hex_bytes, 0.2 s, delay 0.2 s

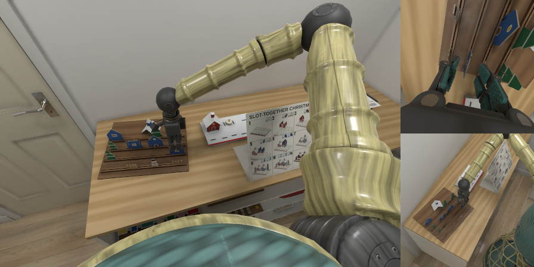R -107 634 511, 0 100 0, -10 0 100, 45. Base. Head -24 49. Camera 742, 0 75 66, 100 0 0

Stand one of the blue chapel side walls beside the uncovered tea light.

80080080080080080099D800800800800800
